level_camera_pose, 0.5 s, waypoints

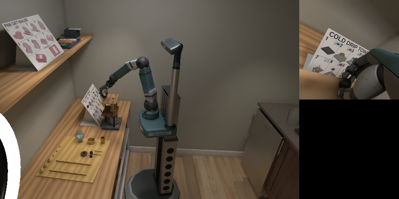R -377 943 1815, 2 100 2, -86 1 51, 20, tips 15 30 124, 24 64 125, 6 65 125. Base. Camera 1252, 2 47 88, 100 -4 0
R406736704502600502414501551020t500500500i500500500m500500500 B500500500

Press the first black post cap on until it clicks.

R405730704500600500416500554011t500504500i500497501m501495500
